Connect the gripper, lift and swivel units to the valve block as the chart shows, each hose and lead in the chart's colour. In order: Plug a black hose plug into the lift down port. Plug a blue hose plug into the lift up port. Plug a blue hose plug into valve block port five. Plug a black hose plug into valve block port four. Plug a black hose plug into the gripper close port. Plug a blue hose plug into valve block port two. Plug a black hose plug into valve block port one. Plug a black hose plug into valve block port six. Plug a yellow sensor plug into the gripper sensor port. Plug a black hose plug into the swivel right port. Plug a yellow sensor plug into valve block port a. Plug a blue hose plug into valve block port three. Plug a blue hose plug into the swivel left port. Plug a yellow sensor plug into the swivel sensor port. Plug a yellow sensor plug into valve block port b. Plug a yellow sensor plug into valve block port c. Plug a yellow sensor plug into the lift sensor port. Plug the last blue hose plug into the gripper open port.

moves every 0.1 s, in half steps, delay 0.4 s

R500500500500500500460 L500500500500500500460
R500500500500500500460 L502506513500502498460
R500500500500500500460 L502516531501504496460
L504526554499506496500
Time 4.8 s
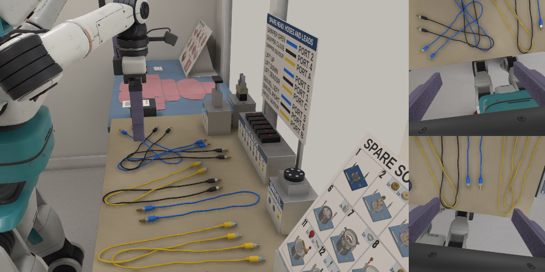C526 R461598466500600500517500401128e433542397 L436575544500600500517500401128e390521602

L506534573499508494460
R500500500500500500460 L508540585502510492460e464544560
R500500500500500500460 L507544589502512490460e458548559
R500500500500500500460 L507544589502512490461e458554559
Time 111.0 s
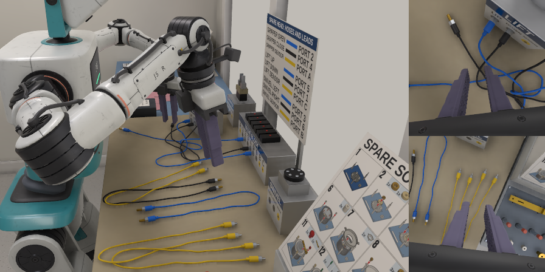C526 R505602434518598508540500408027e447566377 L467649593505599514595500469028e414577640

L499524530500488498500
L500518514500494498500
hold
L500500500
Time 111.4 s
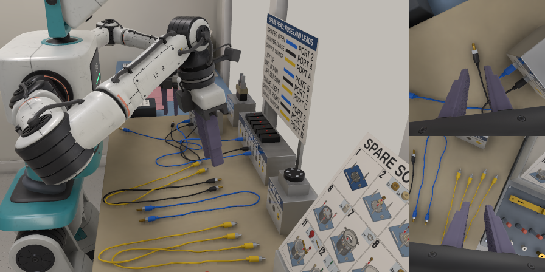C526 R505602434519598508540500408027e447566377 L467649611500599515600501493028e404578642

hold
L500504500
L502524498502502500500
L505546497
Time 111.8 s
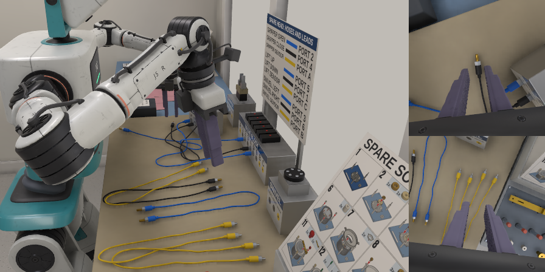C526 R505602434518598508540500408027e447566377 L467653615500599515600500499028e402579642

L505550497500502500500
L502542498
L500524500e506500499
L500508500e502492500
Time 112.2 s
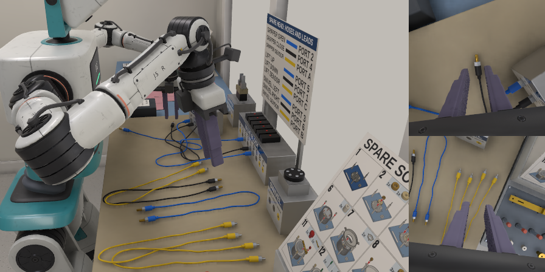C526 R505602434519598508540500408027e447566377 L467657615500599516600500498028e402579642

Le500496500
L500500498500502500473
hold
L500500500500500500500
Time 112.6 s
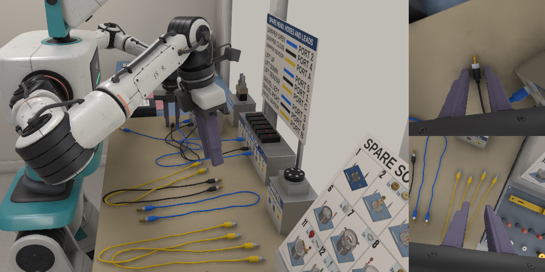C526 R505602434519598508540500408027e447566377 L467664615500599516600500498028e405581642

hold
hold
hold
hold
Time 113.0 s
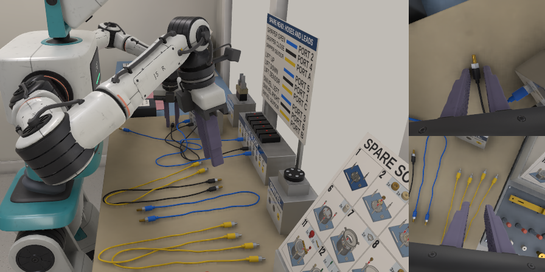C526 R505602434518598508540500408027e447566377 L467664615500599516600500497014e405580642

hold
L500476500
L500448498
L509424485500508500500
L515416470500516500500
L526430452500526500500
L533456436500534502500
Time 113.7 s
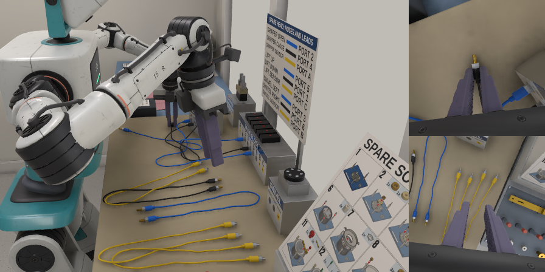C526 R505602434518598508540500408027e447566377 L467662615500599516600500497012e404580642

L536484431500536502500
L538506431500536500500e564490480
L536526431500538500500e562500480
L535532433500538500500e563508474
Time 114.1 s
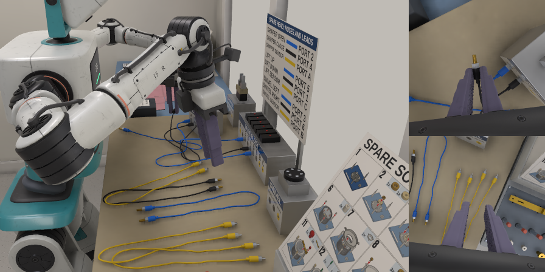C526 R505602434519598508540500408027e447566377 L472645607503599516598500482012e411576641

L537526433498536500500e559508473
L539512435498536498500e553502472
L542502442498538498500
L545500451500538500500
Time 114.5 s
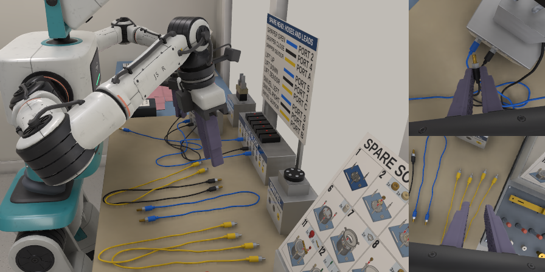C526 R505602434518598508540500408027e447566377 L478646593506599516591501458012e422576637

L551496460498536500500
L557490471498536498500
L563476484500538498500
L568470493500538498500
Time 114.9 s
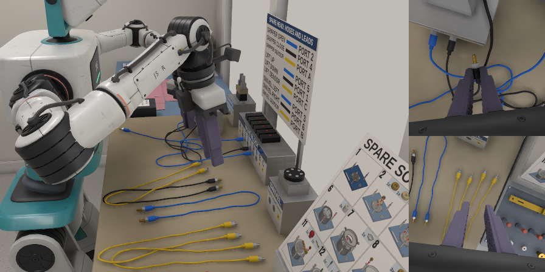C526 R505602434519598508540500408027e447566377 L488650578511599512573501432012e438576629

L573492500498536500500
L574520506500536500500
L565528509500532498500e519508481
L554520507501526496500
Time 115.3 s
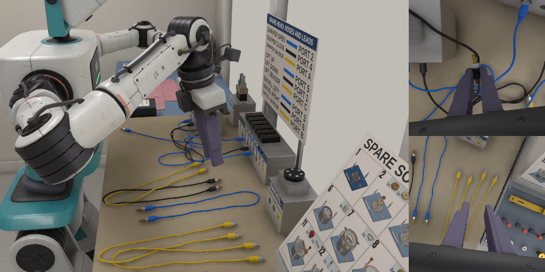C526 R505602434519598508540500408027e447566377 L499647573513599509554501416012e443576625

L544516505500522498500
L534522504500516498500
L522528502500510498500
L512530502500506500500
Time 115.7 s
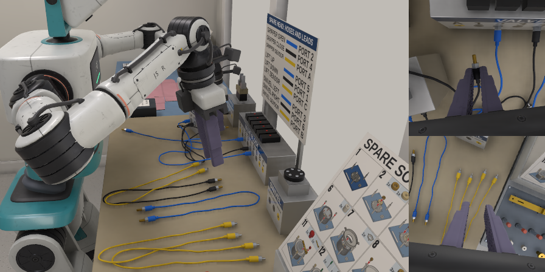C526 R505602434519598508540500408027e447566377 L515649574514599505530500405012e448577620

L506520501
L502508500
L500500500500500498500
hold
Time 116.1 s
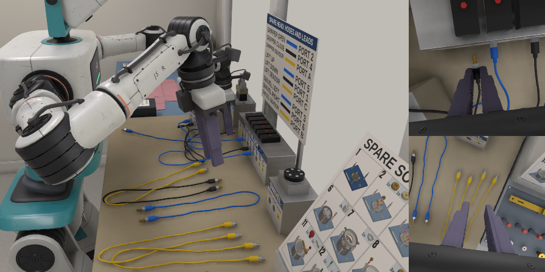C526 R505602434519598508540500408027e447566377 L522653574516599503518500402012e451579617

hold
hold
hold
L508498503500500502500
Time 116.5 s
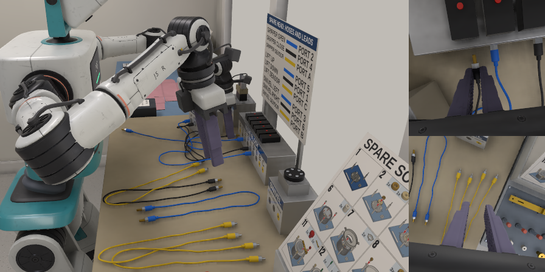C526 R505602434519598508540500408027e447566377 L523656575516599503516500401012e451581617

L515498505
L515500505
L512500502
L512500502
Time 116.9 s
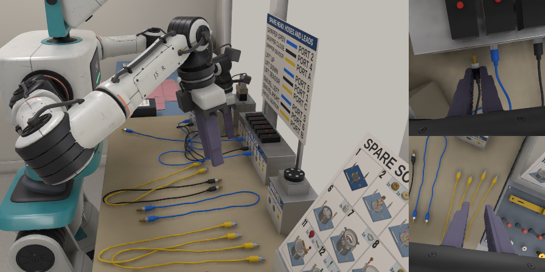C526 R505602434518598508540500408027e447566377 L523656575516599503516500401012e451580617

L512500502
L508500501
hold
hold
